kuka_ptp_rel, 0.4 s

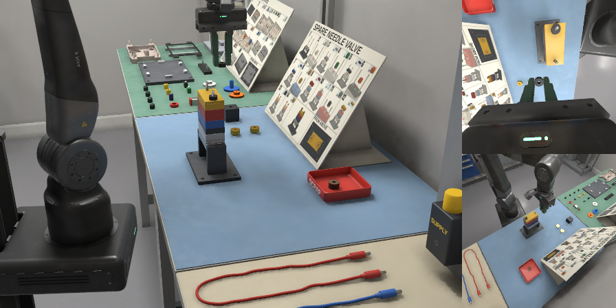R joints -37 7 82 0 90 -65, 395 168 244, 0 0 -100, -98 -20 0, 18. Torso joints 380. Base. Camera 363 -1150 598, 3 91 -41, 100 -4 -1

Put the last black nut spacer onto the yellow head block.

PTP_REL {A1 1.21, A2 -5.76, A3 7.07, A4 0.00, A5 -1.30, A6 -1.21}
GRIP(15.3)
